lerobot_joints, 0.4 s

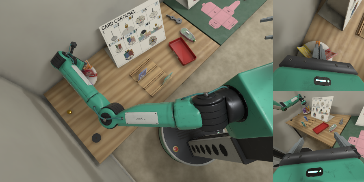R joints -14 39 35 126 -69 85 -48, 400 -342 1037, 34 87 -35, 92 -39 -5, 110. L joints 33 58 -9 57 -101 88 -73, 601 675 889, 31 -36 -88, -77 -64 0, 2. Torso joints 654. Base. Camera 45 525 1767, 31 -10 -95, -32 -95 0
{"right_j1.pos": -14.1, "right_j2.pos": 38.8, "right_j3.pos": 34.8, "right_j4.pos": 125.5, "right_j5.pos": -68.8, "right_j6.pos": 84.6, "right_j7.pos": -47.7, "right_grip.pos": 100, "left_j1.pos": 32.6, "left_j2.pos": 58.0, "left_j3.pos": -8.5, "left_j4.pos": 56.9, "left_j5.pos": -100.5, "left_j6.pos": 87.7, "left_j7.pos": -72.6, "left_grip.pos": 2, "t1.pos": 653.9, "forward.pos": 0.0, "left.pos": 0.0, "turn_left.pos": 0.0}

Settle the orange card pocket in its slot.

{"right_j1.pos": -14.1, "right_j2.pos": 38.8, "right_j3.pos": 34.8, "right_j4.pos": 125.5, "right_j5.pos": -68.8, "right_j6.pos": 84.6, "right_j7.pos": -47.7, "right_grip.pos": 100, "left_j1.pos": 32.6, "left_j2.pos": 58.0, "left_j3.pos": -8.6, "left_j4.pos": 56.9, "left_j5.pos": -100.5, "left_j6.pos": 87.8, "left_j7.pos": -72.6, "left_grip.pos": 8, "t1.pos": 653.9, "forward.pos": 0.0, "left.pos": 0.0, "turn_left.pos": 0.0}
